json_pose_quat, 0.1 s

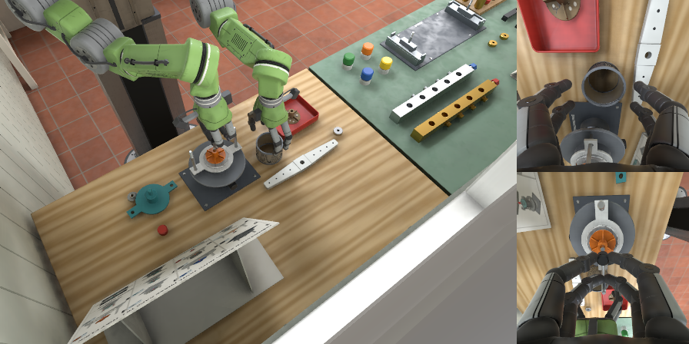R 514 15 174, -1 8 -100, -100 0 1, 12, tips 19 -13 147, 18 14 147, -18 8 144, -18 -5 144. L 535 159 87, 0 0 -100, 100 0 0, 90, tips 18 53 147, 18 -53 146, -18 -53 147, -18 53 147. Base. Camera 1019 -218 901, -43 30 -85, 58 82 0
{"right": {"position": [0.514, 0.015, 0.174], "rotation": [0.024, -0.706, 0.707, 0.030], "gripper": 0.012, "thumb": [0.019, -0.013, 0.147], "index": [0.018, 0.014, 0.147], "middle": [-0.018, 0.008, 0.144], "ring": [-0.018, -0.005, 0.144]}, "left": {"position": [0.535, 0.159, 0.087], "rotation": [0.001, 0.708, 0.707, -0.001], "gripper": 0.090, "thumb": [0.018, 0.053, 0.147], "index": [0.018, -0.053, 0.146], "middle": [-0.018, -0.053, 0.147], "ring": [-0.018, 0.053, 0.147]}, "base": [0.000, 0.000, 0.000]}

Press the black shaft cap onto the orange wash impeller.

{"right": {"position": [0.515, 0.016, 0.164], "rotation": [0.030, -0.706, 0.707, 0.031], "gripper": 0.000, "thumb": [0.019, -0.004, 0.143], "index": [0.018, -0.001, 0.141], "middle": [-0.018, 0.002, 0.142], "ring": [-0.018, 0.000, 0.141]}, "left": {"position": [0.535, 0.158, 0.087], "rotation": [0.001, 0.707, 0.707, -0.002], "ring": [-0.018, 0.052, 0.147]}}
